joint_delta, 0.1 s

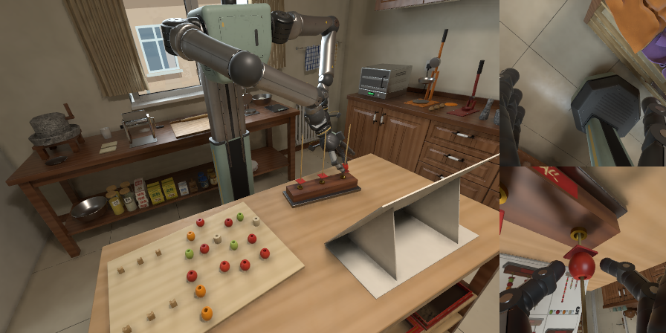R joints 75 -7 -116 78 -43 -37 52, 534 166 945, 49 23 -84, -43 90 0, 37, tips 0 -29 145, 23 95 136, 0 26 146, -23 90 139. L joints 60 93 -129 122 -12 -30 -146, 207 441 885, 17 2 -99, 49 -87 7, 126, tips 0 76 145, 23 -74 147, 0 -74 147, -23 -74 147. Torso joints 929. Base. Camera 1011 -546 1431, -75 44 -50, 55 83 -9

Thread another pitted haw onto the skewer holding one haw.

R498504505524486482515504t500497500i500507494m500502500r500511492 B500500500
